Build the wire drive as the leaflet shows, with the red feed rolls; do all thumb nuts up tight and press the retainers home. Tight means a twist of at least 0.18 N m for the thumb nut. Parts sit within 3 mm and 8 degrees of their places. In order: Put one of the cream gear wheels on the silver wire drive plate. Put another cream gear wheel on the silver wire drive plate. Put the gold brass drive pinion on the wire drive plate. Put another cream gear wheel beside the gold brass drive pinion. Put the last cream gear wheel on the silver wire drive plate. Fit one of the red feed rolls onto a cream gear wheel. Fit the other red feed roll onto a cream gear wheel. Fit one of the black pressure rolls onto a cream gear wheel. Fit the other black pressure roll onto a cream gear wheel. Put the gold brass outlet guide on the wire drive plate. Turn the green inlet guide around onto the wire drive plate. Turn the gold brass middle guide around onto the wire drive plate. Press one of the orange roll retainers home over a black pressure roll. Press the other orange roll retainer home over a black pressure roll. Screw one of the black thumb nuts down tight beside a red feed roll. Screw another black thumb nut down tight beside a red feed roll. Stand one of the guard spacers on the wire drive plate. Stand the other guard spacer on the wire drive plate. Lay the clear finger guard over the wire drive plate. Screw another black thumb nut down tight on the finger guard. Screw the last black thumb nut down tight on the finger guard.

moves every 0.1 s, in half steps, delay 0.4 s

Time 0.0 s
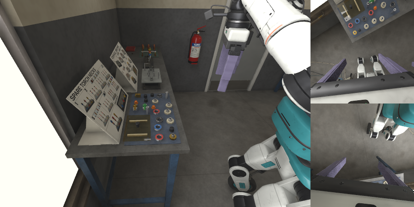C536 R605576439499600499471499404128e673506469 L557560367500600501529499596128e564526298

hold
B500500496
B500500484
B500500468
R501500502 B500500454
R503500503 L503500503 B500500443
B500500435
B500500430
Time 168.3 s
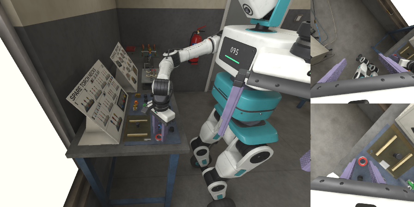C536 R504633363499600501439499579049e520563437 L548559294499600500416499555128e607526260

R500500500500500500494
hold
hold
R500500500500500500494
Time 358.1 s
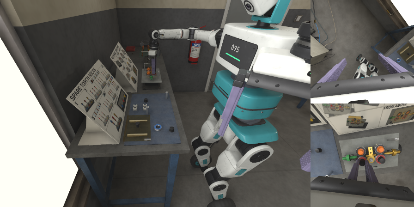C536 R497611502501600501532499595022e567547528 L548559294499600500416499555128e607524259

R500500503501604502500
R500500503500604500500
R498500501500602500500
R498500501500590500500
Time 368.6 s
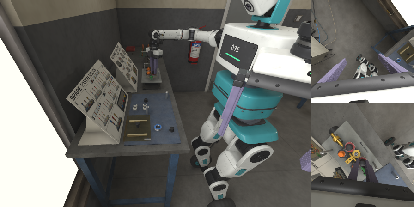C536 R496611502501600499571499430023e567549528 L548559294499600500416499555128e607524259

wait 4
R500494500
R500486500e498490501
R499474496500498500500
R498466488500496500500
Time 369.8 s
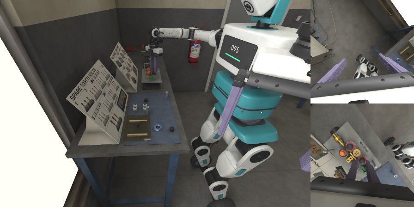C536 R496607502500600499571499430029e567547528 L548559294499600500416499555128e607525259

R495500440500466500500
R496500441499464498500
R505504449499464498500
R515508459500466500500
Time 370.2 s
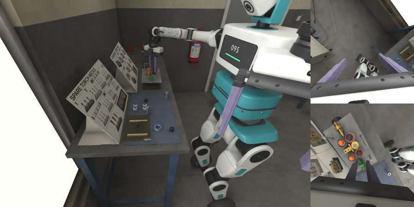C536 R495605492500600499582499443029e563548526 L548559294499600500416499555128e607524259

R525508467500466500500
R526508468500466500500
R526508468500466500500
R526506468499466498500
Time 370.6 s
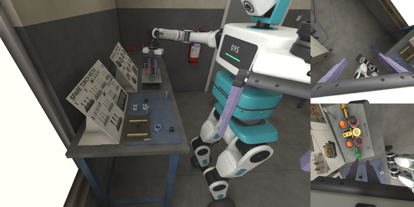C536 R496606480501600500594499467029e557551523 L548559294499600500416499555128e607524259

R526508468499464498500
R524510470500464500500
R524508470500466500500
R526506468499466498500
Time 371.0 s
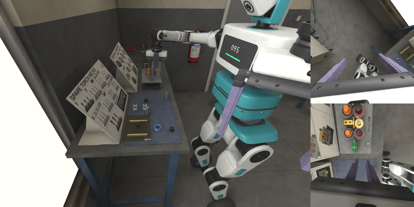C536 R501607473501600500600499493029e557552523 L548559294499600500416499555128e607524259

R525506467499466498500
R525508467500466500500
R526508468500466500500
R526506471499466498500
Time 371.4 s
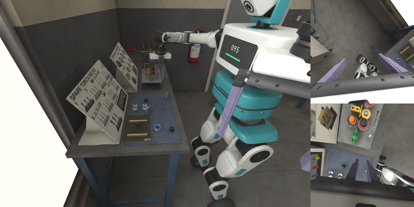C536 R507609467501600501598499519029e556553522 L548559294499600500416499555128e607524259

R523504471499466498500
R523506471500468500500
R520510474500472500500
R518518478500476500500
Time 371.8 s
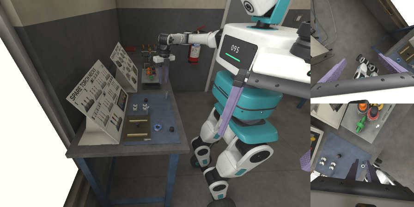C536 R513610459501600501590499544029e555554521 L548559294499600500416499555128e607524259

R511536486500484500500
R506550492500492500500
R502548496
R500540500
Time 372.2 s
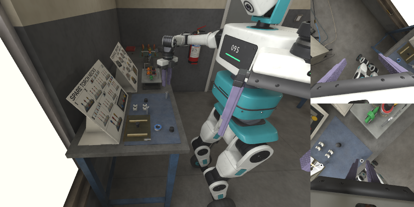C536 R517612454501600501577498564029e552556519 L548559294499600500416499555128e607524259

R500532500
R500526500
R500520500
R500516500
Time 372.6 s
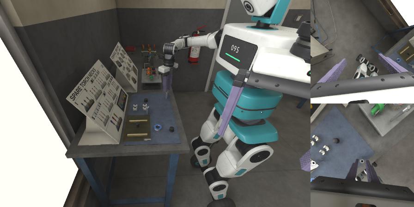C536 R518622452501600501573498568029e552559518 L548559294499600500416499555128e607524259

R500510500
hold
hold
R500498500500500500496
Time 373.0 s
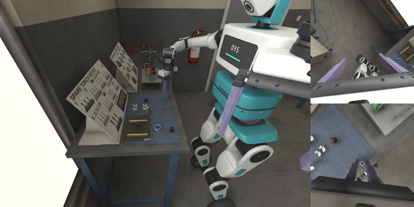C536 R519627452501600501573498568029e553561518 L548559294499600500416499555128e607524259

hold
R500500500500500500496
hold
R500500500500500500496
hold
R500500500500500500496
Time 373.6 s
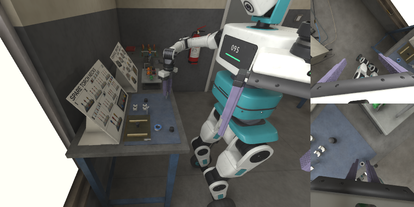C536 R519628452501600501573498568029e553561518 L548559294499600500416499555128e607524259

hold
R500500500500500500496
hold
R500500500500500500496
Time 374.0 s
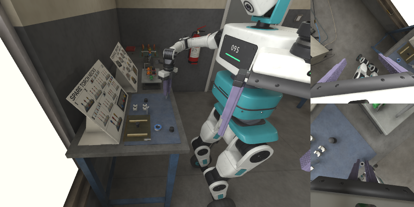C536 R519628452501600501573498568018e553561518 L548559294499600500416499555128e607524259

R500500500500500500505
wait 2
R500494500
R500486500
R499474498498496501500
R499462498500492500500e495480504
R498448501500488500500
R498436501499484498500
R501424502499480498500
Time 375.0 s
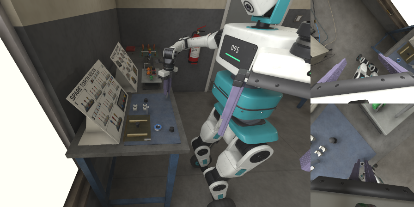C536 R519627452501600501573498568017e553561518 L548559294499600500416499555128e607524259

R499414506502476499500
R493414523502470499500
R484422547500468500500
R476444571500468500500
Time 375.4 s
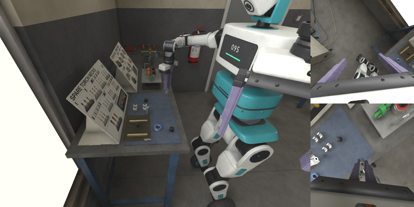C536 R518616452501600500567499574017e552556519 L548559294499600500416499555128e607524259

R471464588502468499500
R469476595502470499500
R471480594500472500500
R475484583501474502500
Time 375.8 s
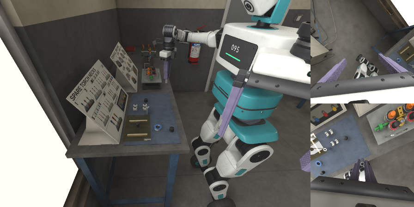C536 R517598457500600501550499587017e553550521 L548559293499600500416499555128e607524259

R477486573501476502500
R480488558501482502500
R484494544501486502500
R488510530503490500500
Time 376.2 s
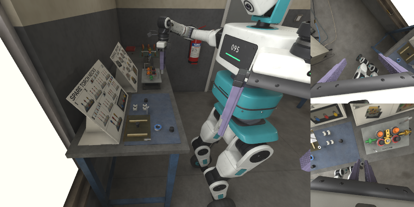C536 R510591477501600500529499596017e563546526 L548559294499600500416499555128e607524259

R494522518
R496524508500498500500
R498518501
hold
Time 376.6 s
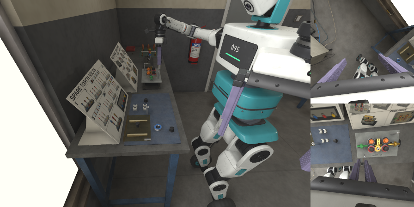C536 R506589490500600501515499599017e567544528 L548559294499600500416499555128e607524259

hold
R500500500
hold
hold
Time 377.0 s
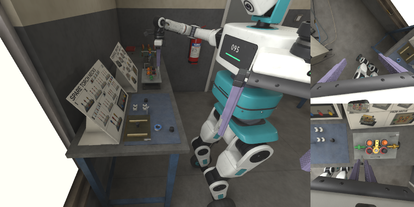C536 R505593492501600501512499599017e568544528 L548559294499600500416499555128e607524259

hold
R500502500
hold
R501504502
R501504502
R502504499
R500504500
R500506500
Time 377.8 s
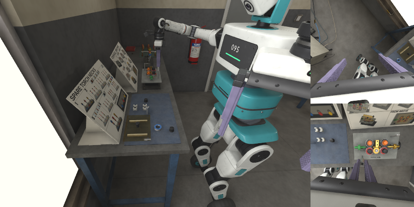C536 R505594492501600501512499599017e568545528 L548559294499600500416499555128e607524259

R500506500
R500504500
hold
hold
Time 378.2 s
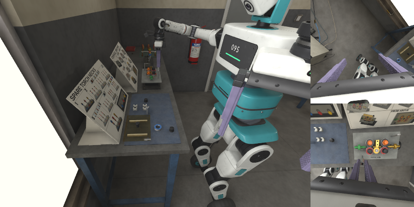C536 R505595492501600501512499599017e569544528 L548559294499600500416499555128e607524259

R500502500
R498504501
R498510501
R500514500
R502516499
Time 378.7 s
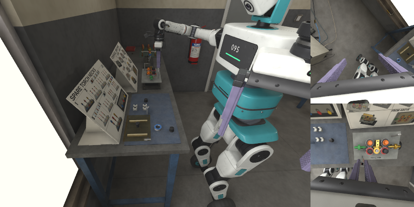C536 R505596492501600501512499599017e569545529 L548559294499600500416499555128e607524259

R502516499
R500518500
R500518500
R500518500
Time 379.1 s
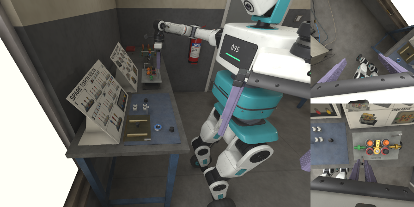C536 R505598492501600501512499599017e569545529 L548559294499600500416499555128e607524259

R500520500
R500520500
R500520500
R500518500
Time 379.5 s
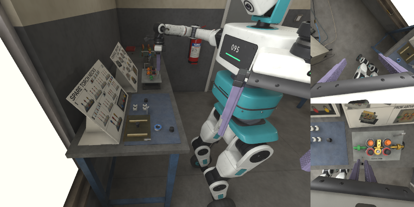C536 R505601492501600501512499599017e570545529 L548559294499600500416499555128e607524259

R500518500
R502516499
R502514499
R500510500
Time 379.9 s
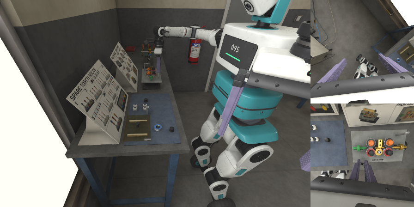C536 R505606492501600501512499599017e570545529 L548559294499600500416499555128e607524259

R500506500
hold
hold
hold
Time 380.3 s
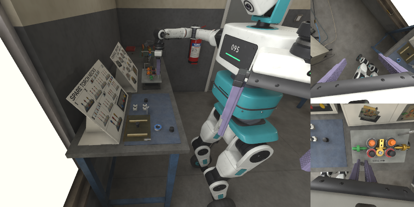C536 R505609492500600501512499599017e571546529 L548559294499600500416499555128e607524259

R500500500500500500515
R500500500500500500510
hold
hold
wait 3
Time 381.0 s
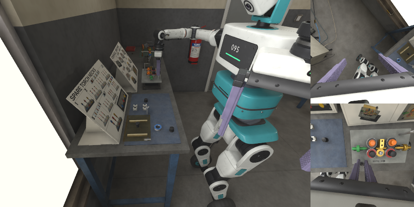C536 R505610492500600501512499599017e571546529 L548559294499600500416499555128e607524259

hold
R500494500
R502486499
R500474500
R499462498
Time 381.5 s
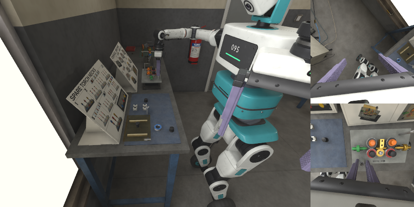C536 R505610492501600501512499599027e571546529 L548559294499600500416499555128e607524259

R497454490
R495454478500498500500
R489474458
R485498437500496500500e449514479
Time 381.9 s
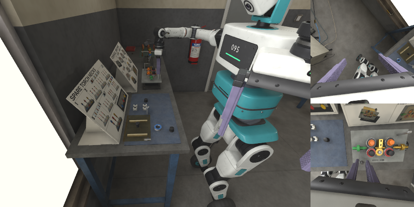C536 R505606492500600501512499599027e571545529 L548559294499600500416499555128e607524259

R479510421500494500500e442518473
R479514411500494500500e431522463
R481518407500494500500
R480518406500494500500
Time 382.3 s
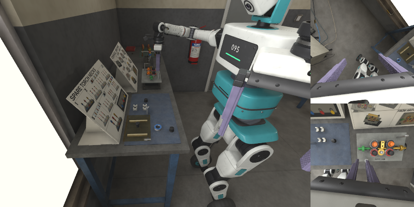C536 R503599485500600501511499599027e566547527 L548559294499600500416499555128e607524259

R480518403500494500500
R480518400500494500500
R479518398498494501500e438510437
R477518400498494501505e442498436
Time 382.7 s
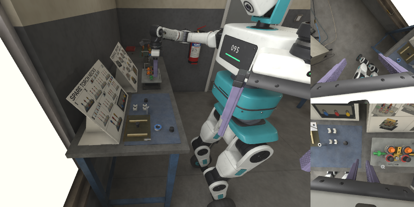C536 R499602466500600502506498600027e552551520 L548559294499600500416499555128e607525259

R477518402498494501500e444502432
R479520401498494501500e450510427
R480518406498494501500
R482516411498494501497
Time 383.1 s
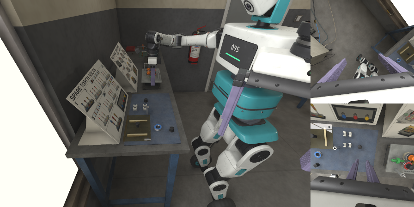C536 R495606444501600502502498600027e537556507 L548559294499600500416499555128e607524259

R485518425
R486522439498496501500
R490538459
R494552477
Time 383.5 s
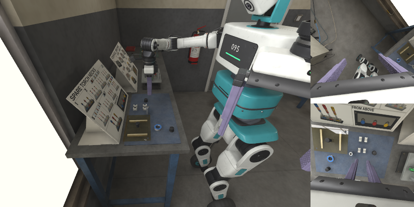C536 R490610423500600502497498600032e526557490 L548559294499600500416499555128e607524259

R497550490
R497538500
R501530502
R501526502
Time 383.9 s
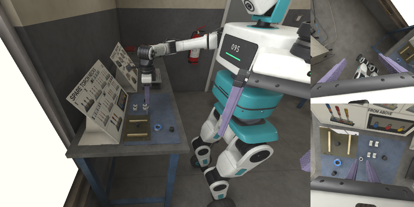C536 R488617411500600502495499600029e522559478 L548559294499600500416499555128e607524259

R503522500
R503516500
R500508500
hold
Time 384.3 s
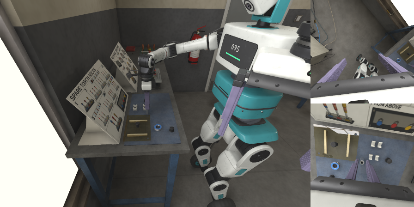C536 R488625411500600501495499600029e522563478 L548559294499600500416499555128e607524259

hold
R500500500500500500496
hold
R500500500500500500496
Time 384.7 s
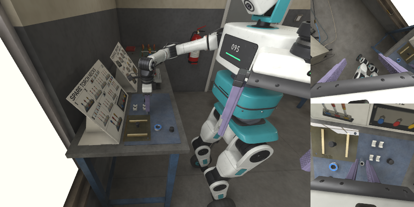C536 R488628411500600501495499600029e523565478 L548559294499600500416499555128e607524259

R500500500500500500496
hold
R500500500500500500496
hold
R500500500500500500496
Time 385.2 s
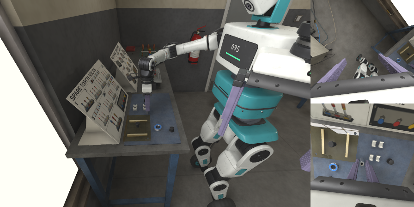C536 R488628411500600501495499600021e523565478 L548559294499600500416499555128e607524259

hold
R500500500500500500496
R500500500500500500505
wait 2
R499494498
R499486498
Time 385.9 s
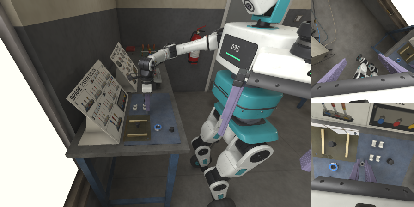C536 R488628411500600501495499600017e523565478 L548559294499600500416499555128e607524259

R500474497
R502464499
R501450502
R501438507
R499430527
R495432551e503456539
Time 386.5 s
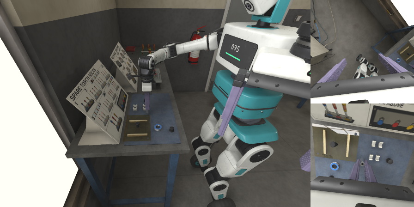C536 R488625411500600501495499600017e523563478 L548559294499600500416499555128e607524259

R493450573e514454558
R491468590
R492474597
R490474599
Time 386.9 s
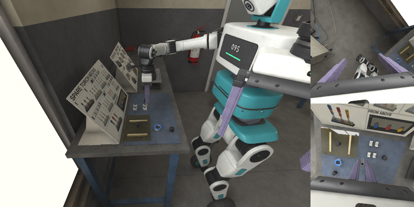C536 R488612413500600501495499600017e522558480 L548559294499600500416499555128e607524259

R490476599
R489478600
R490478599
R492476597
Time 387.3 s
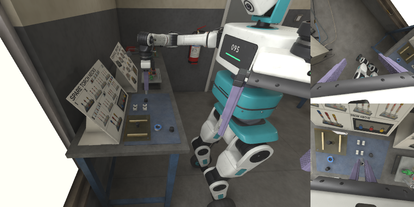C536 R486603431500600501495499600017e527551494 L548559294499600500416499555128e607524259

R490474596
R489474597
R490480599
R491484600
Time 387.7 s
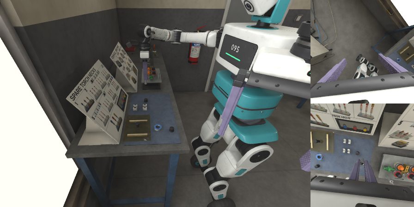C536 R484598453500600501495499600017e535548506 L548559294499600500416499555128e607524259

R491488603
R492492604
R491494603
R491494600
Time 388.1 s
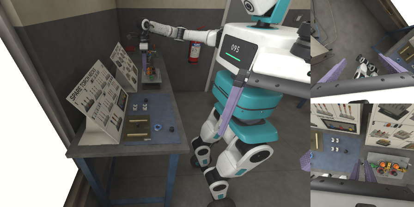C536 R481593474500600501495499600017e543545514 L548559294499600500416499555128e607524259

R491494600
R491494600
R495496589
R496496578
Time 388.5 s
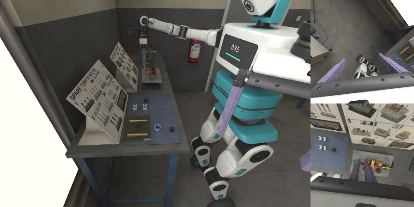C536 R479591497500600500495500600017e549544518 L548559294499600500416499555128e607524259

R495496561
R497498547
R497508531
R498518520
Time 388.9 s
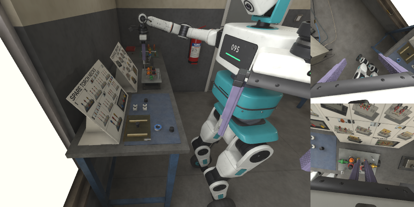C536 R478590518500600500495500600017e550542519 L548559294499600500416499555128e607524259

R500520510
R501516504
hold
hold
